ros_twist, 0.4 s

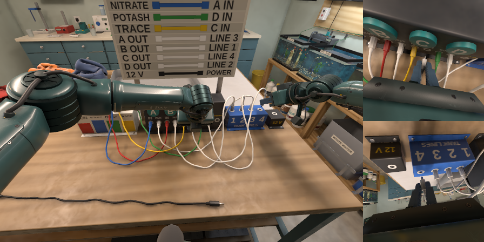R 638 -366 966, 74 20 -64, -26 96 0, 12. L 566 -69 910, 50 0 -86, 0 -100 0, 12. Base. Camera 115 -5 1300, 78 -4 -62, -6 -100 0

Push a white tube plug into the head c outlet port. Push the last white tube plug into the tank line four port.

right_twist: {linear: {x: 0.002, y: 0.001, z: -0.025}, angular: {x: 0.00, y: 0.00, z: 0.00}}
right_gripper: {position: 0.000}
left_twist: {linear: {x: 0.028, y: -0.001, z: 0.000}, angular: {x: 0.00, y: 0.00, z: 0.00}}
left_gripper: {position: 0.000}
cmd_vel: {linear: {x: 0.000, y: 0.000}, angular: {z: 0.000}}
